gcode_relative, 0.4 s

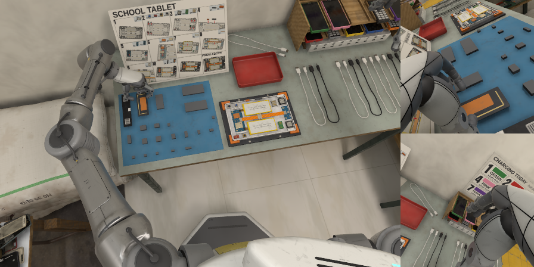R 592 -323 466, 0 0 -100, 100 0 0, 104, tips 9 -10 133, 25 112 135, 7 113 135, -11 113 131. L 675 350 38, -24 -5 -97, -11 99 -3, 28, tips 15 -20 122, 16 -82 124, 7 -47 80, -11 -44 72. Base. Camera 159 132 956, 36 -1 -93, -6 -100 -1

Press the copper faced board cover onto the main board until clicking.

T2 G91 G1 X-6.3 Y-1.3 Z-15.1 A0.0 B0.0 C0.0 S27.8
